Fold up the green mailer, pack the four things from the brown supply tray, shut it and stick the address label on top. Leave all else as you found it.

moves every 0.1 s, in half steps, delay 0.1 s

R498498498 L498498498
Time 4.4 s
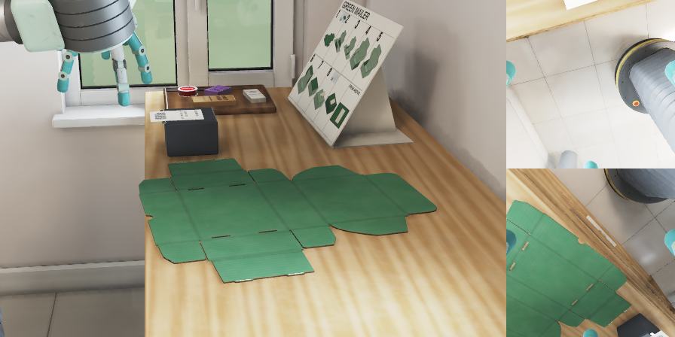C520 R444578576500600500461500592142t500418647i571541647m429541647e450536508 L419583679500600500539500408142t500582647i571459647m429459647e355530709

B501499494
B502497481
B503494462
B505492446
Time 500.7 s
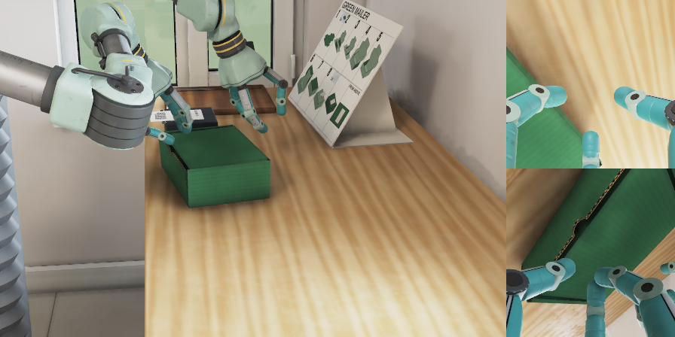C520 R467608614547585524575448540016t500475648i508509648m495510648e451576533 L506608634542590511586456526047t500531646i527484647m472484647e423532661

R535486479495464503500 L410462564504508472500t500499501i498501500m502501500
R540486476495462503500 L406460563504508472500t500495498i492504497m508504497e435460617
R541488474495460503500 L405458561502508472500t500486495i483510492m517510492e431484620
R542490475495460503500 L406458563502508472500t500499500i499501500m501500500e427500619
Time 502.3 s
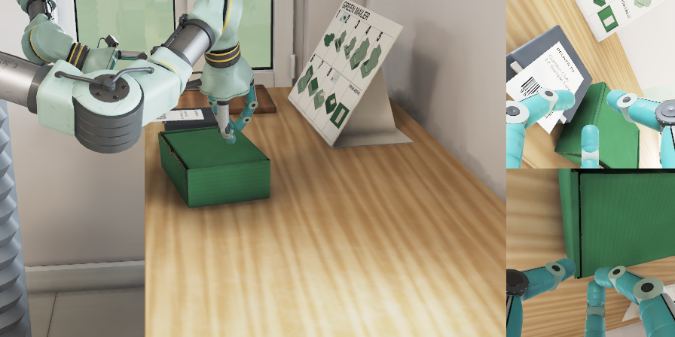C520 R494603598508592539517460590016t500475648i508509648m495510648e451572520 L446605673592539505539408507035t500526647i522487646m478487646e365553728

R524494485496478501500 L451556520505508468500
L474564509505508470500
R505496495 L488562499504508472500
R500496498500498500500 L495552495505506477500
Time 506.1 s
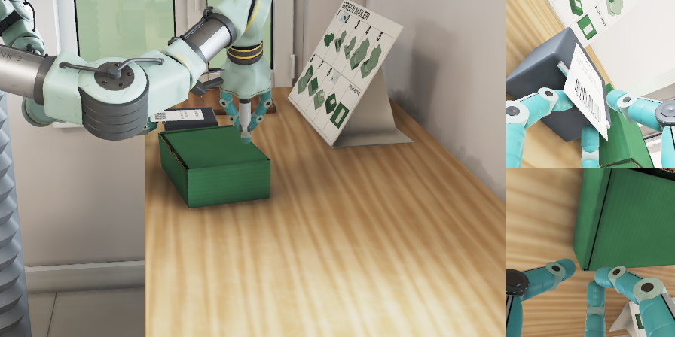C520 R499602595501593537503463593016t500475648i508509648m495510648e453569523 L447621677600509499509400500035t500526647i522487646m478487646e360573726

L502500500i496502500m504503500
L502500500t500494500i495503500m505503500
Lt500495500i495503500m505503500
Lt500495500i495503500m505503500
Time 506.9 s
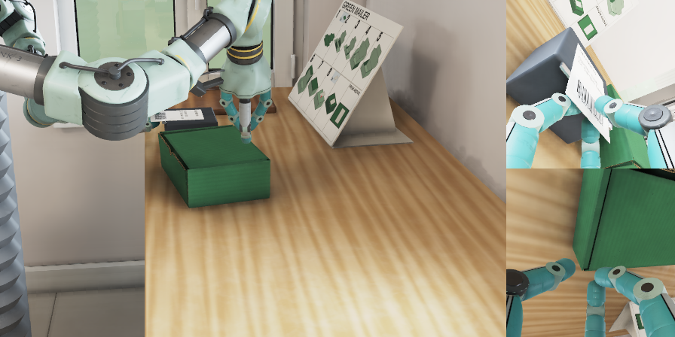C520 R499602595501593537503463593016t500475648i508509648m495510648e453569523 L447621677600509499509400500011t500513647i512493647m488493647e360573725

Lt500495499i494503499m505503499
Lt500494499i494503499m505503499
Lt500499499i497502499
Lt500493497i492506495m508505495
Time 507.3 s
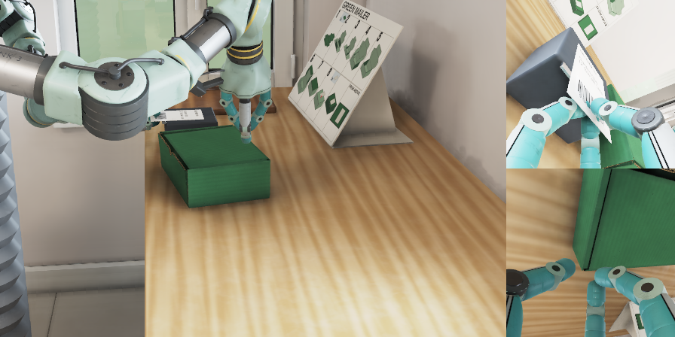C520 R499602595501593537503463593016t500475648i508509648m495510648e453569523 L447621677600509499509400500002t500509647i507495648m492495647e360573725

L498496498t500487493i485510489m515509490
L497494497t500483490i479513484m519512485
L495492497
L492490498t500484490m519511486
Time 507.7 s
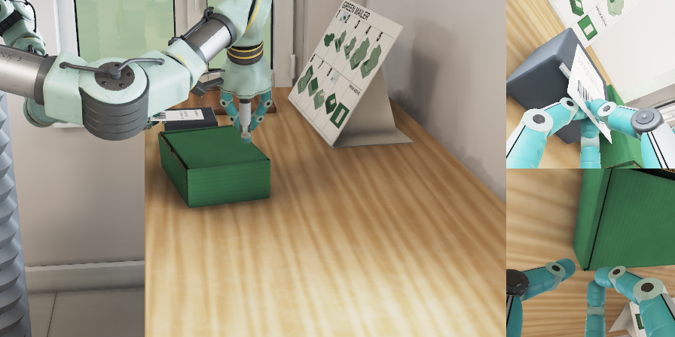C520 R499602595501593537503463593016t500475648i508509648m495510648e453569523 L447621677600509499509400500000t500507646i505496646m494496646e360573726

L490488498
L490486498
L492484498t500484491
L492484498
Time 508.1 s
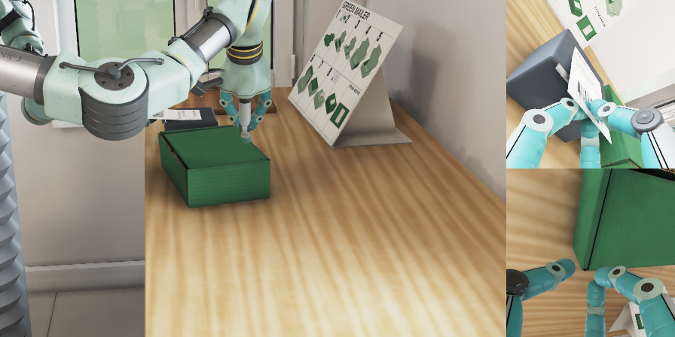C520 R498601595501593537503463593016t500475648i508509648m495510648e453569523 L446619677600509499509400500000t500507646i505496646m495496646e359573726

L492482498
L490478498
L490476498
L489476495
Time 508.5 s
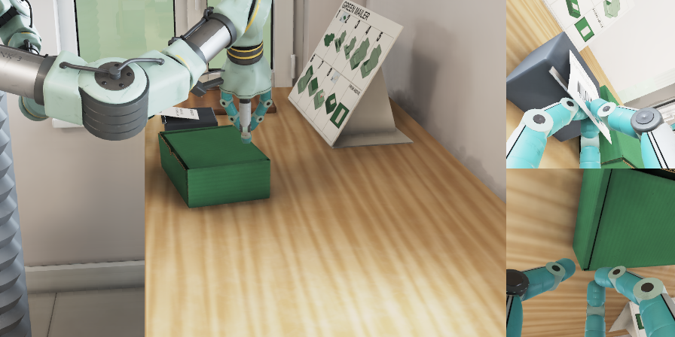C520 R499602595501593537503463593016t500475648i508509648m495510648e453569523 L445617677600509499509400500000t500507646i505496646m495496646e357571727

L491478496
L493482496
L495486497
hold
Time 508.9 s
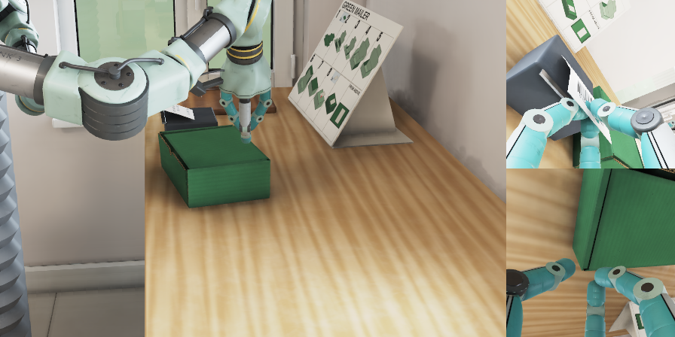C520 R499602595501593537503463593016t500475648i508509648m495510648e453569523 L444614677600509499509400500000t500507646i505496646m495496646e356570728

L498494498
hold
hold
L499488496
L500480490500498500500
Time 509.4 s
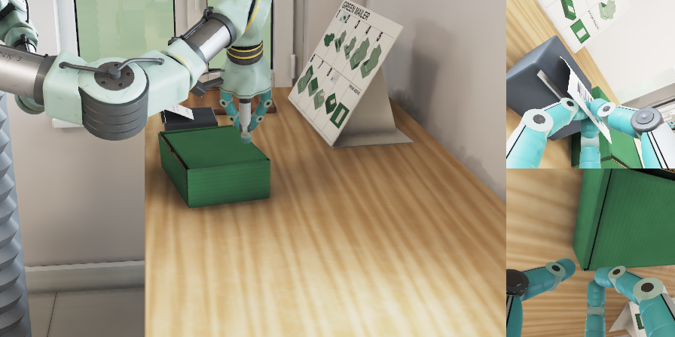C520 R499602595501593537503463593016t500475648i508509648m495510648e453569523 L444613676600509499509400500000t500507646i505496646m495496646e356569728

L501468484
L505460477500496500500e521490496
L508456471e528492494
L512460466500496500500e537498490
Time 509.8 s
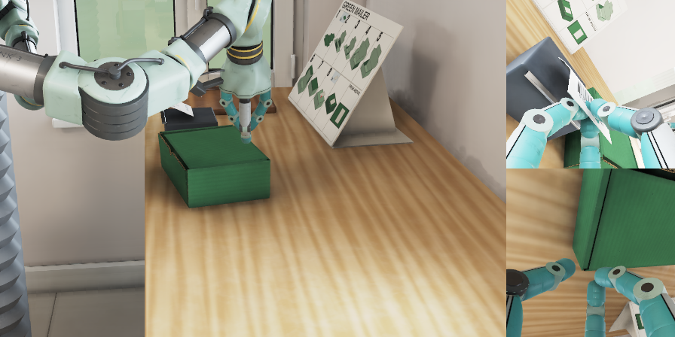C520 R499602595501593537503463593016t500475648i508509648m495510648e453569523 L444609675600509500509400500000t500507646i505496646m495496646e357569728

L519472453500496500500e551516481
L529482443500494500500e567528468
L535492436500494498500e577538458
L537496434500494498500
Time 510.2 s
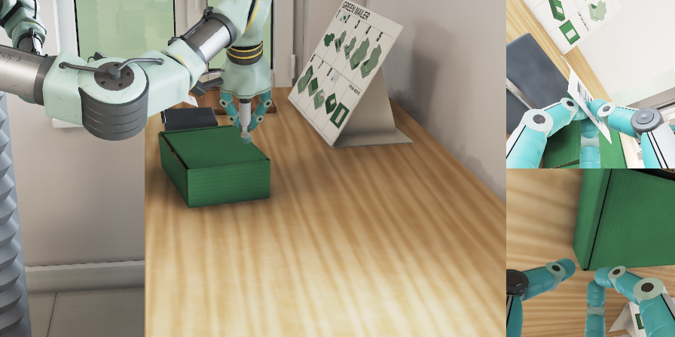C520 R499602595501593537503463593016t500475648i508509648m495510648e453569523 L447604668600509503509400501000t500507646i505496646m495496646e364570725

L535498432500494500500
L535494432500494500500
L534496430500494500500
L534498432500494500500
